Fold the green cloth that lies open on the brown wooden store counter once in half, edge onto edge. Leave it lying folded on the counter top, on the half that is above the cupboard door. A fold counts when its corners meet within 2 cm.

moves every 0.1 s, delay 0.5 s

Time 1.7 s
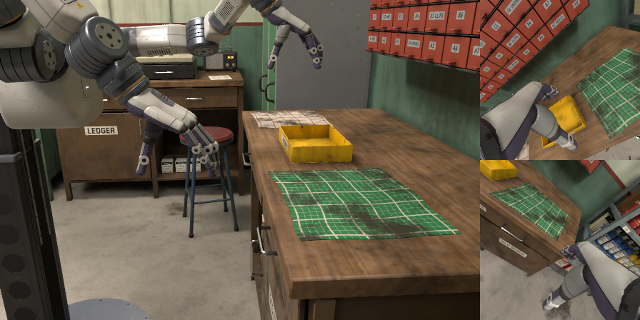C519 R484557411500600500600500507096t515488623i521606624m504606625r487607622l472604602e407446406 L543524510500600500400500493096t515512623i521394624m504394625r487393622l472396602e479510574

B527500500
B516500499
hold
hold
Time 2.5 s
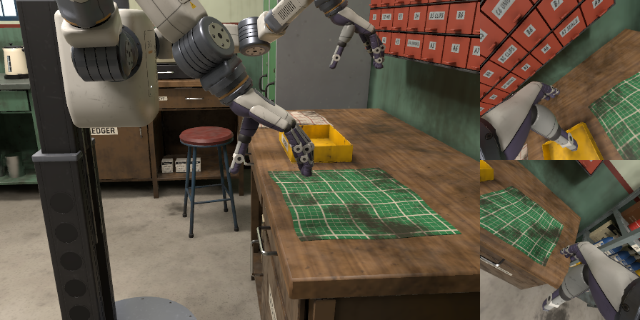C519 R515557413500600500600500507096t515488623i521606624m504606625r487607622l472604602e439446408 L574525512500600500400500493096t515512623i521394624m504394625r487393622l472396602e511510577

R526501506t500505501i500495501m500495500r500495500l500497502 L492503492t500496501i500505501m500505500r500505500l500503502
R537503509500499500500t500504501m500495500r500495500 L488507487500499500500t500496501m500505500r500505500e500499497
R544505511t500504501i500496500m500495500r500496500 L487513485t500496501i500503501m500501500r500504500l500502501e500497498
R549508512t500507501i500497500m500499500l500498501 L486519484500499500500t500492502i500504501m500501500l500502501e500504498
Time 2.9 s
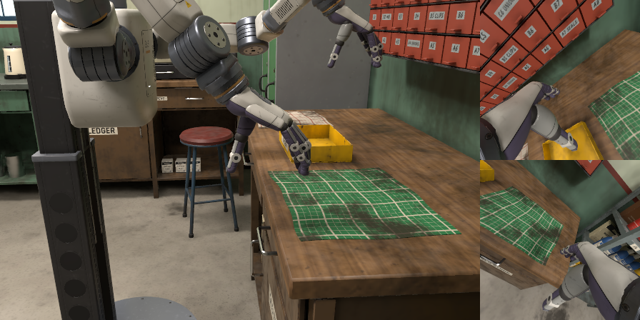C519 R514557413500600500600500507096t515488623i521606624m504606625r487607622l472604602e438446408 L573524512500600500400500493096t515512623i521394624m504394625r487393622l472396602e510510577

R549509512500499500500t500501500i500499500 L486525484t500499500i500501500e500511495
R547511512m500499500 L486532485500499500500t500494501i500503500m500503500r500501500e500517496
R546513512500499499500i500501500 L486539485t500488502i500505501m500504501
R541516510t500499500e530526491 L487544487500499500500t500483501i500508501m500505500
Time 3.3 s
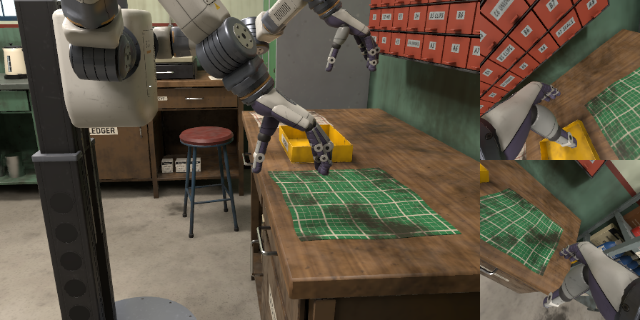C519 R529558417500600500600500508093t515493624i521600625m504601625r488601622l472601604e452448409 L569527508500600500400500492094t515508624i521399625m504398625r488399622l472399604e510510576

R536517507500499499500e519533477 L489546488t500506498i500497499m500500499
R528518505e513534473 L491548490500499500500m500498500
R523518503501499499500e513531480 L492549491
R518520503500498499500e513529485 L494550494500499500500m500499500
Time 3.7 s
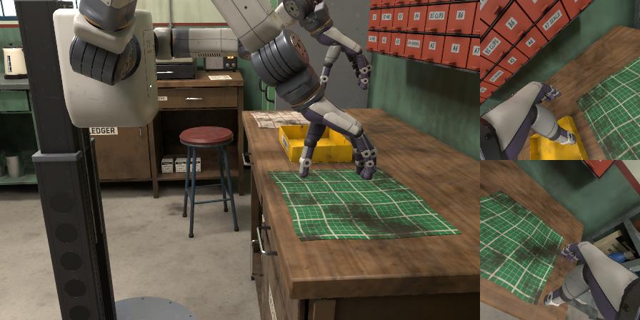C519 R549563423499600500600501509090t515494624i521599625m504600625r488600622l472600605e473452416 L563540501500600500400500491082t515500626i521404626m504401625r488400622l472400605e511517574

R514522503e511529485 L496549497t500502500
R509523502e507529484 L498544498500499500500
R505522500 L499537498
R502521499 L499530499
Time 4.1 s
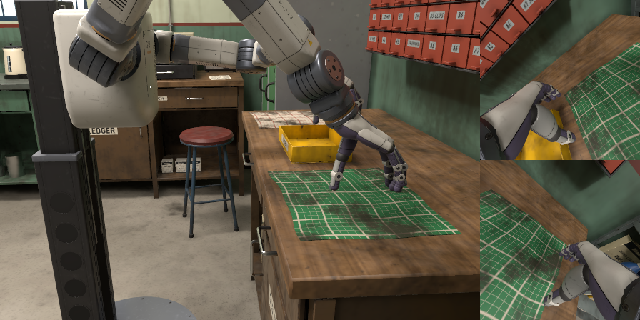C519 R561571426500600500599500510091t515494625i521599625m504599625r488600622l472600605e481466407 L559560496501600500401501490088t515504624i521401625m504400626r488400622l472400605e510528573

R501518500 L499524500
R500515500 L500518501
R500513500 L500514500
R500509500 L500509500
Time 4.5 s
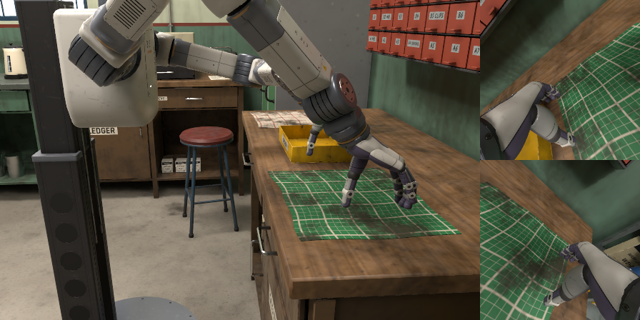C519 R566581427500600500599500512091t515494625i521599625m504599625r488600622l472600605e485477402 L558579495501600500401501488090t515506624i521401625m504401625r488400622l472400605e507538572

R500507500e502504500 L500507500
Re503501502 L500504500
hold
L500503500500500501500
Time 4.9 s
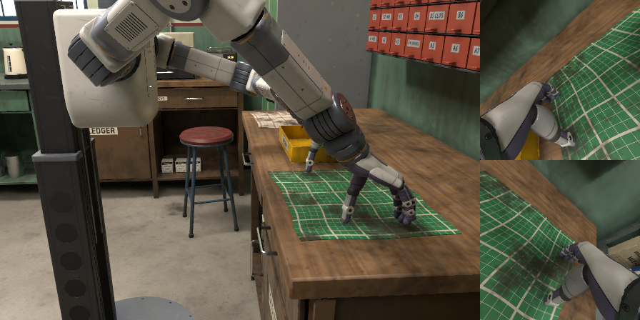C519 R566588427500600500599500512091t515494625i521599625m504599625r488600622l472600605e486484399 L558588495501600500401501488090t515506624i521401625m504400625r488400622l472400605e506542572

hold
Rt500505500i500495500m500495500r500495500l500499501 Lt500495500i500505500m500506501r500505500l500501500
hold
Ri500495500m500494500r500495500l500498501 Lt500494500i500505500r500505500l500499500
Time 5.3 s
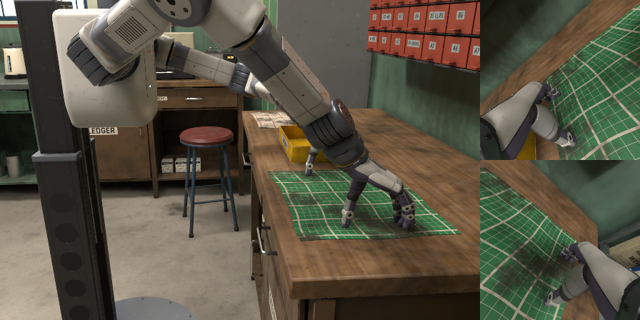C519 R566589427501600500599500512091t515494624i521599625m504599625r488600622l472600605e486485399 L558589495501600500401501488090t515506624i521401625m504400625r488400622l472400605e506543572

Rt500506500i500495500m500494500r500495500l500495502 Lt500494500i500505500r500505500l500506503
Ri500495500r500495500l500495502 Lt500494500i500505500m500505500r500505500l501517505
Rt500506500i500495500m500494500r500495500l500495502 Lt500494500i500505500r500505500l500501500
Rt500506500i500495500m500494501r500495500l500494501 Lt500494500i500505500m500500501r500505500l500502501
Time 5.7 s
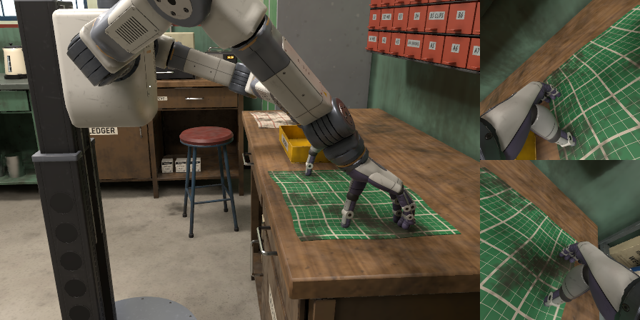C519 R566589427501600500599499512085t515496624i521595625m504597625r488596622l472599605e486485399 L558589495501600500401501488085t515503624i521405625m504401625r488404622l472401605e506543572

Rt500506500i500495500r500495500l500496500 Lt500494500i500505500m500499500r500505500l500507501
Rt500506500i500495500m500495500r500495500l500498500 Lt500493500i500505500r500505500l501511502
Rt500506500i500495500m500495500r500495500l499501499 Lt500494500i500505500m500499500r500505500
Rt500506500i500495500m500495500r500495500l499503498 Lt500494500i500505500r500505500l500504500
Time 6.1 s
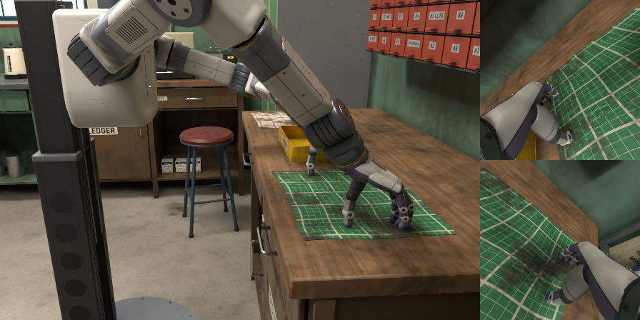C519 R566589427501600500599499512076t515500624i521589625m504592625r488590622l473590609e486485399 L558589495501600500401501488076t515498624i521411625m504404625r488410621l472411609e506543572

Rt500506500i500495500m500495500r500495500l499503498 Lt500494500i500505500r500505500l500504500
Rt501506500i500495500m500495500r500495500l499508498 Lt500494500i500505500r500505500l500504500
Rt501506500i500495500m500495500r500495500 Lt500494500i500505500r500505500l500504500
Rt501506500i500495500m500495500r500495500 Li500505500r500505500l500504500
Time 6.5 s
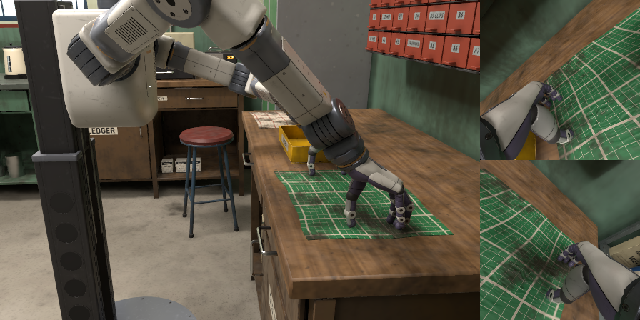C519 R566589427501600500599499512065t515506624i521583625m504588625r488584622l473583611e486485399 L558589495501600500401501488069t515493624i521415625m504403625r488416621l473418609e506543572

Ri500495500m500495500r500495500 Lt500495500r500505500l500504500
Rt500505500i500495500m500495500r500495500 Li500505500r500505500l500504500
Rt500505500i500495500m500495500r500495500 Lt500495500r500505500l500504500
Ri500495500m500495500r500495500 L501504501i500505500r500505500l500504500
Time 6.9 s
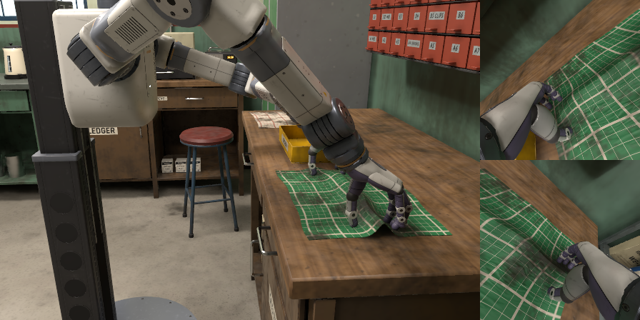C519 R566589427501600500599499512054t515511624i521577625m504583625r488578622l472588610e486485399 L558589495501600500401501488064t515489624i521418625m504403625r488423622l473423609e506543572

R500503499t500504500i500495500m500495500r500495500 Lt501499500i500501500m500501500r500498500l500496500
Rt500504500i500495500m500495500r500495500 Lt501488499i500506499m500504500r500486500l500486500
Rt500499500i500494500m500495500r500495500 Lt502476496i500513498m500508500
Ri500494500m500496500r500495500 Lt503467492i500518497m500510500r500492500l500493499
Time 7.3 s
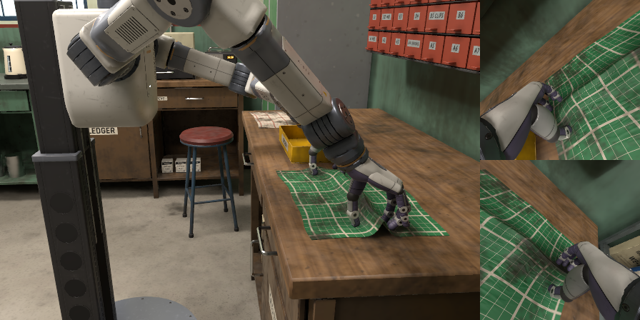C519 R566589427501600500599499512045t515515624i521572625m504577625r488571622l472590609e486485399 L558589495501600500401501488061t514487624i521419625m504403625r488429622l472428609e506543572

Ri500494499m500496500r500495500 Lt502473492i500517497m500510499r500502500l500502499
Ri500493499m500496500r500495500 Lt502482494i500515497m500509499r500507500l500507500
Ri500494500m500496500r500495500 Lt501490497i499513498m500507500r500509500l500508500
Rm500496500r500495500 Lt500492498i499511498m500506500r500508500l500507500
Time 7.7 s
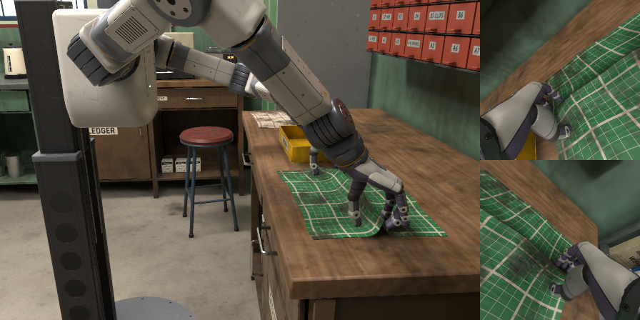C519 R566589427501600500599499512036t515518624i521567626m504571625r488565622l472590609e486485399 L558589495501600500401501488047t515477623i521423625m504407625r488419622l472417610e506543572

Ri500495500m500496500r500495500 Lt500492498i499512498m500505500r500506500l500506500
Ri500494499m500496500r500495500 Lt501491497i500513497m500504500r500505500l500505500
Ri500494499m500496500r500495500 Lt501491496i500514496m500504500r500504500l500504500
Ri500495500m500495500r500495500 Lt501489496i500515496m500504500r500504500l500504500
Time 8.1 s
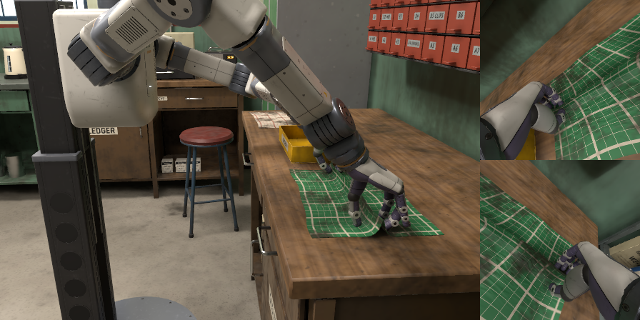C519 R566589427501600500599499512031t515517624i521560625m504566625r488559622l472590609e486485399 L558589495501600500401501488009t517453617i521437623m505421623r488424622l472423609e506543572

Ri500496500m500496500r500495500 Lt501489495r500503500
Ri500495499m500495500r500496500 Lt501488495i499516495m500502500r500503500l500503500
Ri500495499m500495500 Lt501487494i499517495m500502500r500503500l500503500
Rm500495500
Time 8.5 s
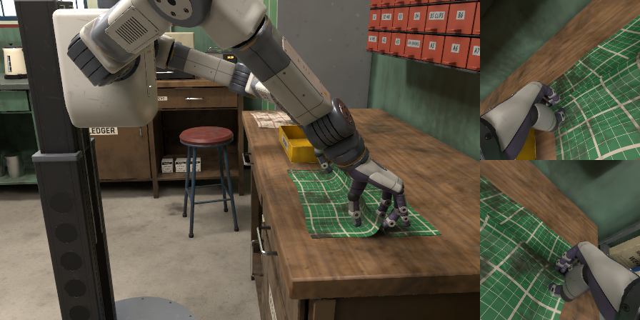C519 R566589427501600500599499512026t515517624i521554625m504561625r488553622l472590609e486485399 L558589495501600500401501488004t517452618i521438624m505428624r488431622l472429609e506543572

Rm500496500 Li499518494m500502500r500503500
Rm500496500 Lt501486493i499519493l500502500
Rm500496501 Lm500502499
Rm500496501
